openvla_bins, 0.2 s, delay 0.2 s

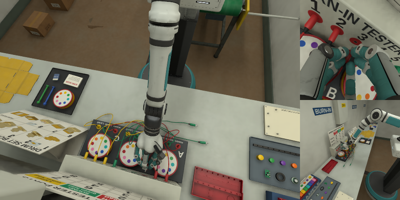R -13 259 634, -13 93 34, -83 -28 47, 16, tips 0 -17 147, 15 -5 146, 9 13 147, -9 14 146, -16 -6 147. Base. Camera 819, -6 -39 -92

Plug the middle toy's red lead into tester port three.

153 102 132 126 117 103 23 128 128 128 128 128 128 128 128 128 128 127 129 128 128 128 128 128 128
